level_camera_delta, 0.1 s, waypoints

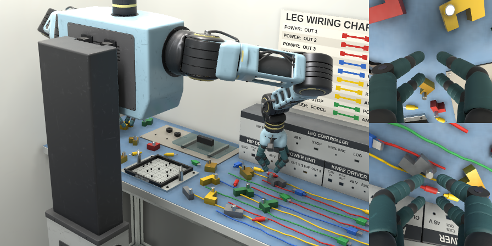R 285 730 1496, 4 99 12, -96 0 26, 16, tips 19 -16 131, 19 16 131, -19 16 131, -19 -16 131. L -221 731 1864, 3 100 -5, 82 0 58, 15, tips 19 16 131, 19 -16 131, -19 -16 131, -19 16 131. Base. Camera 787, 0 37 93, 100 -1 0

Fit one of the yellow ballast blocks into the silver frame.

R500500500500500500499t500500500i500500500m500500500r500500500 L500500520500500500501t500500500i500500500m500500500r500500500 B501500500
